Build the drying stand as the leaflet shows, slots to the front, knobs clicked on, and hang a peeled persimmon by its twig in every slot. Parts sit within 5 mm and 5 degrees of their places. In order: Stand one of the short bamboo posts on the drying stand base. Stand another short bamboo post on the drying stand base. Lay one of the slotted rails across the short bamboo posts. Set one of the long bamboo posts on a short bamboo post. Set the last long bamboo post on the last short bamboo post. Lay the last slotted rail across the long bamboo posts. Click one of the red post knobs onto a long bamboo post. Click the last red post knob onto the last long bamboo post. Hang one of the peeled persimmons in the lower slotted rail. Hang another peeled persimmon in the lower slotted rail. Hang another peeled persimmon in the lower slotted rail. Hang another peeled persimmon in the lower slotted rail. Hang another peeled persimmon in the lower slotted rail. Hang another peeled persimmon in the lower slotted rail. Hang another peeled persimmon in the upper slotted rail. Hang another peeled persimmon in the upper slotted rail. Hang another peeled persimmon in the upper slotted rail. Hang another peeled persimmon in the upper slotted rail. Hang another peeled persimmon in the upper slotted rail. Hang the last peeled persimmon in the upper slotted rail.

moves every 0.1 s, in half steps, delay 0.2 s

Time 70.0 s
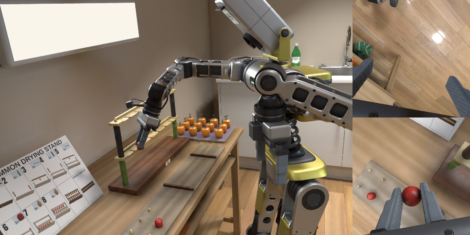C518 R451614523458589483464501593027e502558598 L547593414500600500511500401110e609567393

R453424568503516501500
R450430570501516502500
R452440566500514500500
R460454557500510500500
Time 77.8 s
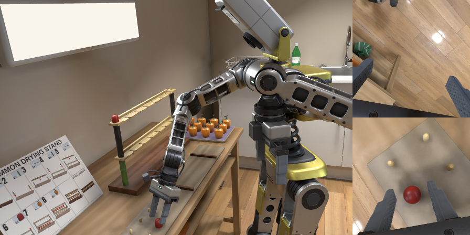C518 R466671479466589469433500575048e504591557 L547593414500600500511500401110e609567393

hold
hold
R500500500501500502460
R498500501501500502460
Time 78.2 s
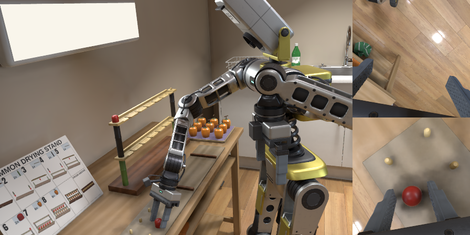C518 R466673479466589469433500575048e505592557 L547593414500600500511500401110e609567393

R500500500500500500470
hold
R500496500
R499472503e487478506
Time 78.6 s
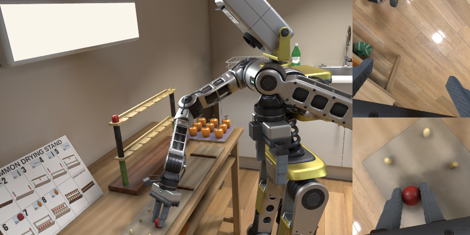C518 R466673479466589470433500575027e505592557 L547593414500600500511500401110e609567393

R501448509
R503446534500508500500
R506456561502516499500
R506458584502520499500
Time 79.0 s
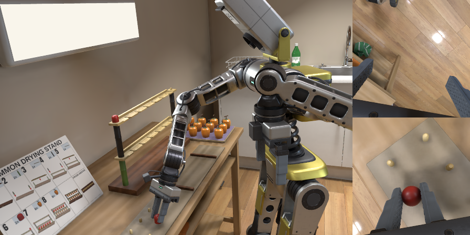C518 R466668480466589470433500575027e502588559 L547593414500600500511500401110e609567393

R508456597499524498500
R508454602499526498500e496464593
R509454603500526500500e502462589
R509454603502524499500e509464584
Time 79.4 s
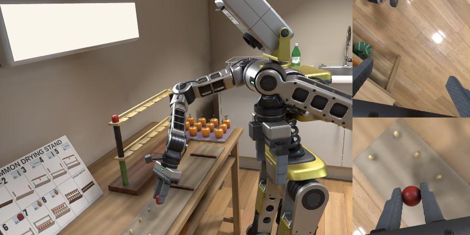C518 R468658496462589475445500583027e499581576 L547593414500600500511500401110e609567393

R509456603502524499500e517470586
R508454604502526499500e524468585
R509454603500526500500e531468585
R509454603500526500500e538470585
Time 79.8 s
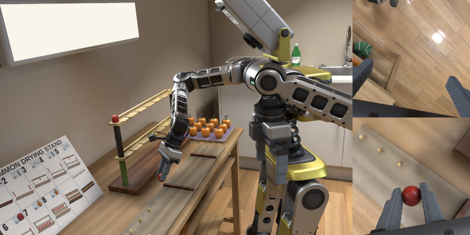C518 R470646521458589483463500593027e503571600 L547593414500600500511500401110e609567393

R509454603502526499500e544472583
R511454605502526499500e551470579
R509454606502526499500
R511454605502526499500
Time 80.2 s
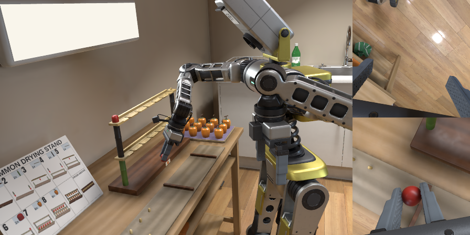C518 R473636544455589492482500598027e512565618 L547593414500600500511500401110e609568393

R509454603500524500500
R509454603500524500500
R509456603502526499500
R509454603502526499500
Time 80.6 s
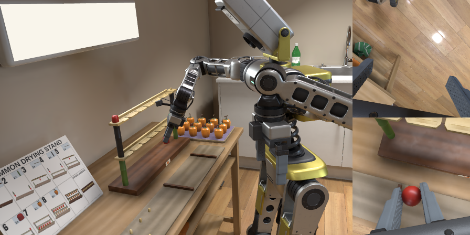C518 R475627563454589499498500600027e524562630 L547593414500600500511500401110e609567393

R509454603500526500500
R512454604500524500500
R512454604502524499500
R511454602502526499500
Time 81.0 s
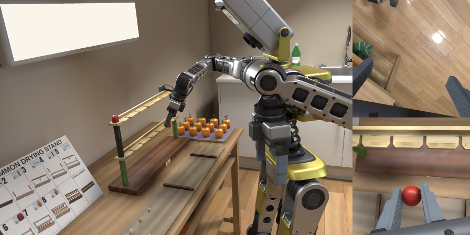C518 R477617586455589507517500599027e542561641 L547593414500600500511500401110e609567393

R511454602500526500500
R509454603500526500500
R511454602502526499500
R512456604502526499500
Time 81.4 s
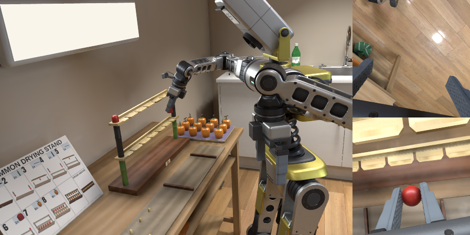C518 R479607608457589516535500594027e558563646 L547593414500600500511500401110e609567393

R512458607501528502500e534514502
R512462607501528502500e526514500
R513466606500526500500e518512498
R512470607502524499500
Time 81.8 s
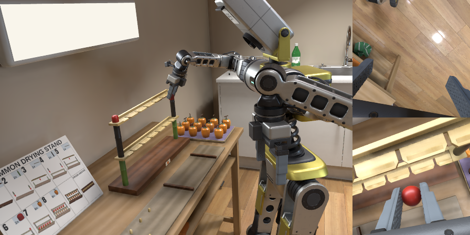C518 R482596634462589525555501583027e568566648 L547593414500600500511500401110e609568392

R512474604502522499500
R511480591502520499500
R508488568501516502500
R505494537
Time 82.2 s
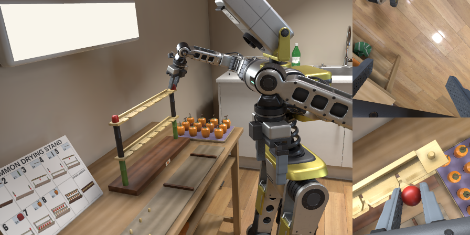C518 R485590654467589530567500574027e570567648 L547593414500600500511500401110e609567393

hold
hold
hold
hold
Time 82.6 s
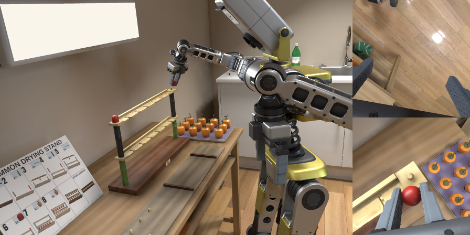C518 R486589664469589533573500569027e570567648 L547593414500600500511500401110e609567393

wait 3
R485506517
R470512531
R473516529
R485518517
